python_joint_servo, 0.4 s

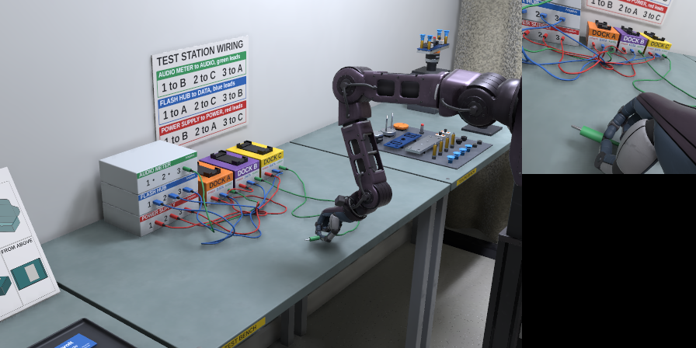R joints -10 92 -70 119 7 -73 -149, 147 -508 870, 39 -23 -89, -50 -87 0, 0, tips 15 30 90, 16 44 91, 5 37 55, -8 35 49, -18 34 44. Torso joints 772. Base. Camera 1409 321 1642, -72 -59 -37, -63 77 1
arm.servo_j([-0.179, 1.606, -1.220, 2.085, 0.122, -1.271, -2.604])
arm.gripper.move(0.000)
arm.move_thumb(0.015, 0.030, 0.090)
arm.move_index(0.016, 0.044, 0.091)
arm.move_middle(0.005, 0.037, 0.055)
arm.move_ring(-0.008, 0.035, 0.049)
arm.move_little(-0.018, 0.034, 0.044)
torso.move(0.772)
base.move(0.000, 0.000, 0.000)

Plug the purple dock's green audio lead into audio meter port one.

arm.servo_j([-0.184, 1.729, -1.226, 2.200, 0.143, -1.265, -2.573])
arm.move_thumb(0.016, 0.034, 0.088)
arm.move_index(0.017, 0.040, 0.089)
arm.move_middle(0.005, 0.037, 0.054)
arm.move_ring(-0.008, 0.035, 0.048)
arm.move_little(-0.017, 0.034, 0.044)
